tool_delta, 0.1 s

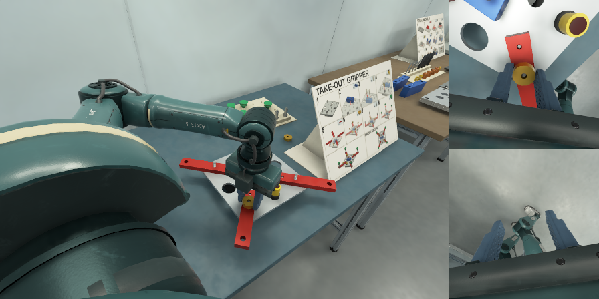R 485 357 -226, 0 100 0, -5 0 -100, 60. L 59 433 326, 0 100 0, 81 0 -58, 31. Base. Head 50 40. Camera 524, 0 64 77, 100 0 0

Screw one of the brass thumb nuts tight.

R500500500 L500500500500500557470 B500500500
